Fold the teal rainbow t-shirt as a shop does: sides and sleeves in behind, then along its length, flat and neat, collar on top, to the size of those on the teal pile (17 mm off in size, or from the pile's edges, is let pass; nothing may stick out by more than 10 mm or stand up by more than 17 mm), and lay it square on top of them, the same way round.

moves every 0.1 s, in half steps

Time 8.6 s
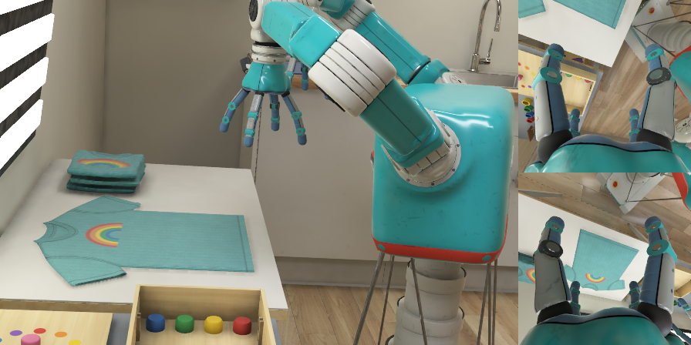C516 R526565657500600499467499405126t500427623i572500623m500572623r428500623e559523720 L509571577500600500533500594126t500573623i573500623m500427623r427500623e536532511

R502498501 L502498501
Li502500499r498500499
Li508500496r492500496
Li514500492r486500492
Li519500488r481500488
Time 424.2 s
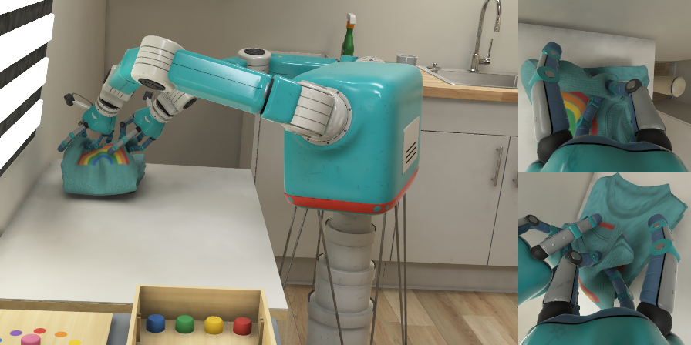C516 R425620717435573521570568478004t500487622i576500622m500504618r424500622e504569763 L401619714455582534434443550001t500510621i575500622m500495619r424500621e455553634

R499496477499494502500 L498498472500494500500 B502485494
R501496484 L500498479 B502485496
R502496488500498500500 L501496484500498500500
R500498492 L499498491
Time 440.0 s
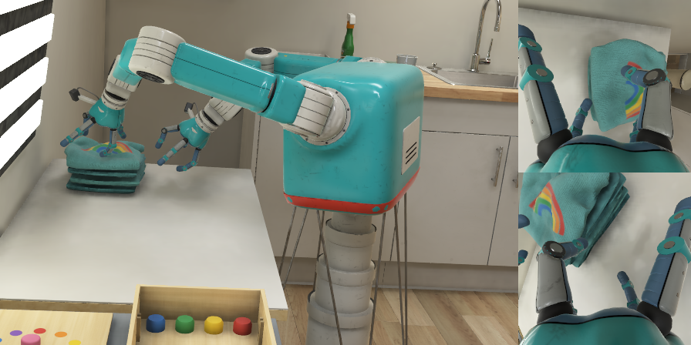C516 R454627721435575513573567485064t500461623i596500608m500539623r403500608e509571781 L410614699461587530432451554063t500539623i596500609m500462623r410500614e456546618

R505522491 L508510482
R502512494500498500500 L504506489
hold
hold
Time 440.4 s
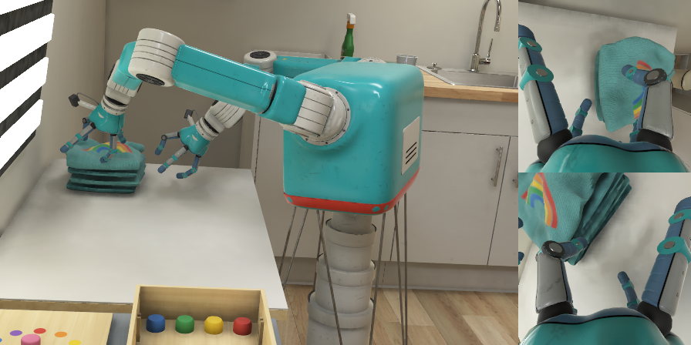C516 R454630720434574513573567486066t500460623i596500608m500539623r403500608e508573780 L410616696462587530431451554065t500539623i596500609m500461623r410500614e456547616

R502496501
Lr495500496
Lt500491502i490500508m500503502r502500501
Lt500472502i465500520m500509505r526500514
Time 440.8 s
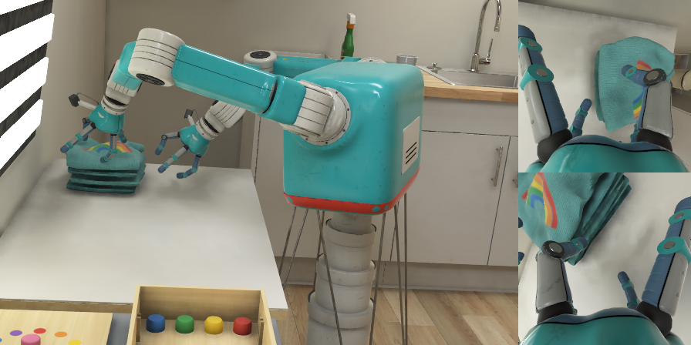C516 R454630720434574513573567486066t500460623i596500608m500539623r403500608e509573781 L410616696462587530431452554063t500538624i594500610m500461624r409500613e456547616

Lt500455497i442500522m500515506r554500520
Lt500447484i436500514m500520504r564500514
Lt500465486i455500505m500513502r547500506
hold
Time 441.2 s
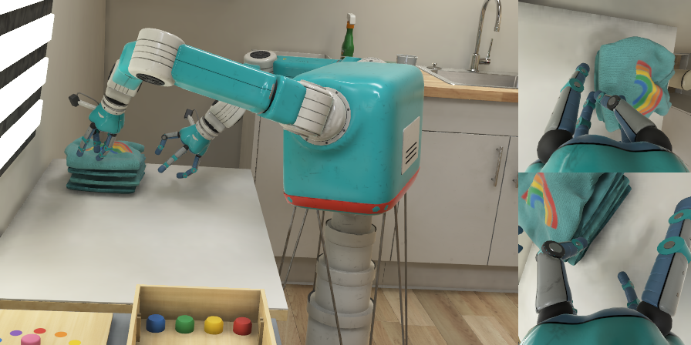C516 R454630720434574513573567486066t500460623i596500608m500539623r403500608e509573781 L410616696462587530431451554000t500483615i532500632m500477631r468500632e456547616

Li490500499m500503500r512500498
Lt500498498i490500496m500507497r510500496
Lt500504502i490500487m500510487r509500487
Lt500512506i494500472m500507472r505500472
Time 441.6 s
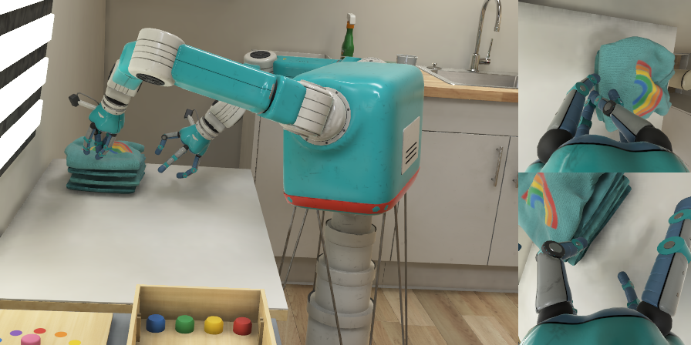C516 R454630720434574513573567486066t500460623i596500608m500539623r403500608e509573781 L410615696462587530431452554000t500482615i515500627m500479628r485500627e456547616

Lt500515508i504500466m500504464r496500466
Lt500517509i508500474m500503469r492500474
Lm500502480
hold
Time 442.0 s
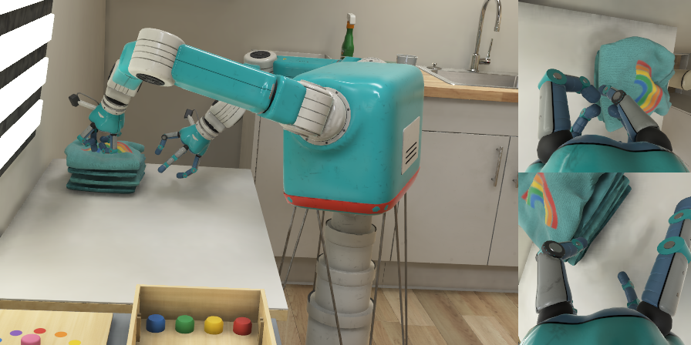C516 R454630720434574513573567486066t500460623i596500608m500539623r403500608e509573781 L410615696462587530431452554001t500497622i517500594m500483595r483500594e456547616

Li502500498m500499498r498500498
Lm500499499
L497496501 B498500500
L491496503 B494500500
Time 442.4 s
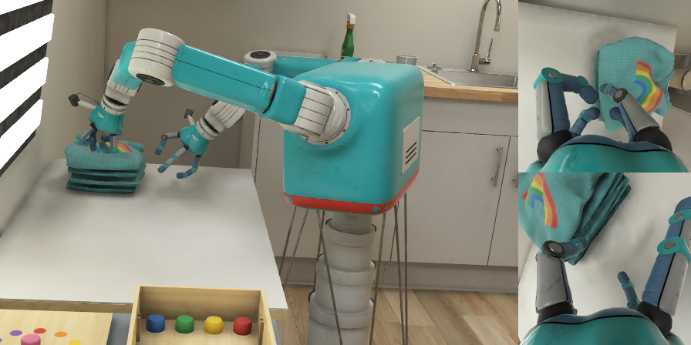C516 R454630720434574513573567486066t500460623i596500608m500539623r403500608e509573780 L410616696462587530431452554005t500500623i519500591m500481591r481500591e456547616

L486496506 B491500500
L483496507499500502500 B490500500
L481498509 B489500500
L483498507 B490500500
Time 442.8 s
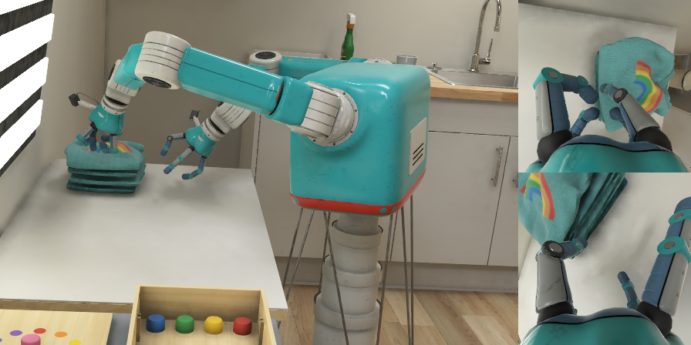C516 R458630718434574513573567486066t500460623i596500608m500539623r403500608e513573779 L410616697462587530431451554005t500500623i519500591m500481591r481500591e459549617

L489496503 B492500500
L491498501
L498498499
L501498498500498500500 B499500498
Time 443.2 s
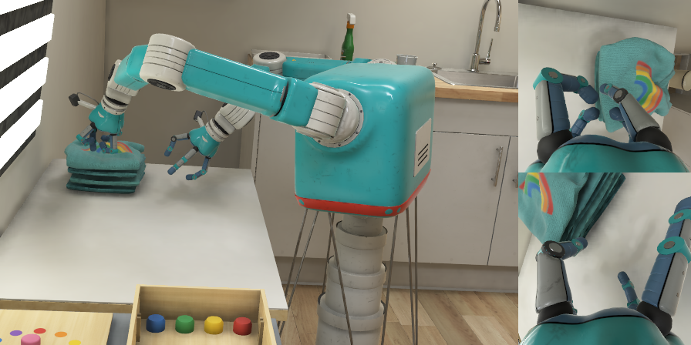C516 R460630717434574513573567486066t500460623i596500608m500539623r403500608e515573778 L410615696462587530431451554005t500500623i519500591m500481591r481500591e461549617

R503496503 L502496494 B499500496
R505496506 B500500494
R504498508500502500500 L502496494 B500500491
R504498508500504500500 L501498490500498500500 B500500489
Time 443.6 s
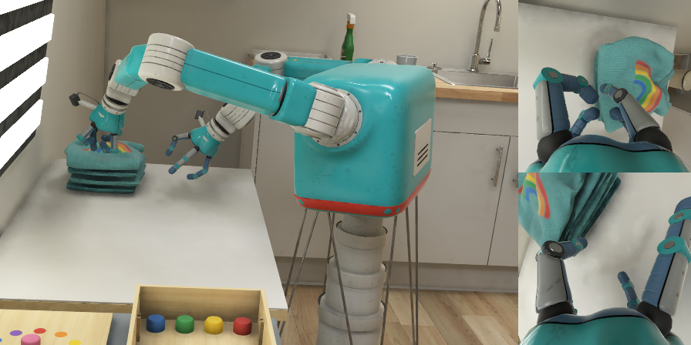C516 R461630720435574514573567485066t500460623i596500608m500539623r403500608e517573779 L410615697462587530431451554005t500500623i519500591m500481591r481500591e460549618

R506496506 L502496486 B500499488
R505496506 L502496482500496500500 B500499487
R504498508 L501498477500496500500 B500498485
R504498508500502500500 L500498475500496500500 B500498484
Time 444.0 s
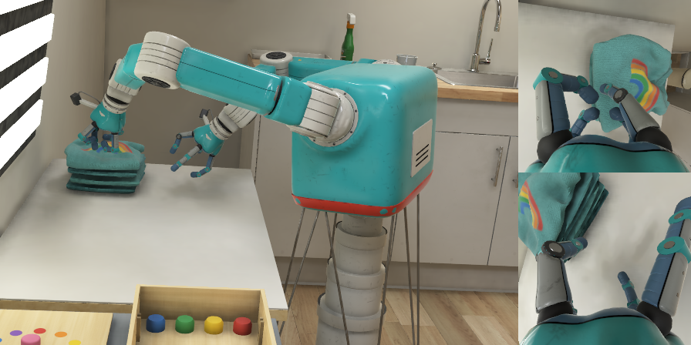C516 R463630725435574517572567481066t500460623i596500608m500539623r403500608e521573782 L410615700462587531432451555005t500500623i519500591m500481591r481500591e458549619

R505496506 L499496470500494500500 B500497483
R505496506 L500496466500494500500 B500496482
R505498506 L501496465500494500500e505492478 B500495481
R505498506500502500500 L501498463500494500500e505492476 B500494479
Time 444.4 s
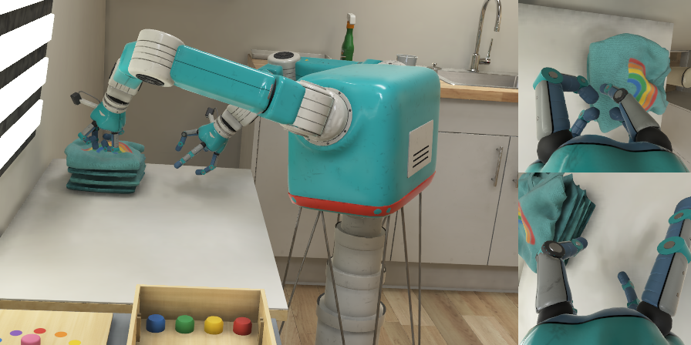C516 R466630732437574521571567476066t500460623i596500608m500539623r403500608e526573786 L410615701463587531433452556005t500500623i519500591m500481591r481500591e455547619

R506496508 L499496462500492500500e506492473 B500493479
R506496506 L499496458500492500500 B500493478
R505498506 L500496458500492500500 B501492476
R504498508 L501498456500492500500 B501491474
